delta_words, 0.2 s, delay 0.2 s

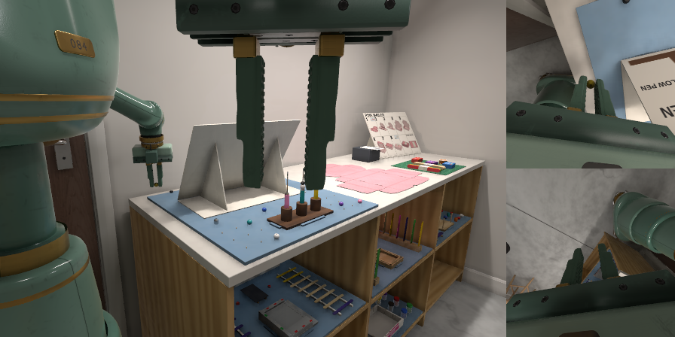R 19 39 176, 0 100 0, -99 0 11, 26. L -305 253 894, -2 99 11, 98 0 19, 14. Base. Camera 1142, 0 23 97, 100 0 0

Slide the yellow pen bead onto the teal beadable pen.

R right 0 L right 43 up 22 near 82 cw 17 close 3 B500500500
